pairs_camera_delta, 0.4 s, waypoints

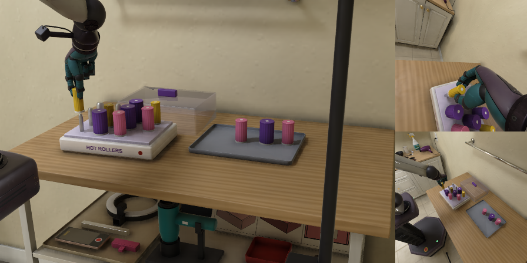R -307 -101 1280, 2 94 34, -46 -29 84, 17, tips 15 30 124, 24 63 125, 6 62 125, -10 42 56, -22 42 51. Base. Camera 488, -2 -94 -34

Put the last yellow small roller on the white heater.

position x=+0 y=+4 z=+6 rotation rx=+0.5 ry=-0.1 rz=+0.4 grip=-15 thumb thumb_x=+1 thumb_y=+15 thumb_z=-5 index index_x=-1 index_y=-8 index_z=-2 middle middle_x=+0 middle_y=-8 middle_z=-3 ring ring_x=+0 ring_y=+0 ring_z=+0 little little_x=+1 little_y=-1 little_z=+1 | base forward=+0 left=+0 turn_left=+0.0
